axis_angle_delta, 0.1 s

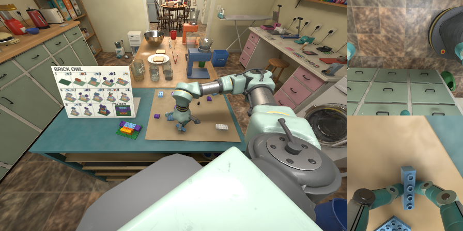R 386 -275 891, 0 0 -100, 20 98 0, 76, tips 0 -9 146, 14 13 150, -95 55 130. L 358 429 1095, 0 0 -100, 0 -100 0, 142, tips 0 82 147, 71 -41 147, -71 -41 147. Base. Head -32 50. Camera 89 -40 1435, 54 -34 -77, -53 -85 0

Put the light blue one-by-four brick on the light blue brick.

right position: 0.1 0.0 0.4; rotation: 0.00 -0.90 0.44 0.1; gripper: 6.1; thumb: 0.0 1.0 -0.5; index: -0.9 -1.1 -0.5; middle: 0.0 0.0 0.0
left position: 0.0 0.0 0.0; rotation: -0.45 0.89 0.00 0.1
base: 0.0 0.0 0.0
head: 0.1 0.0
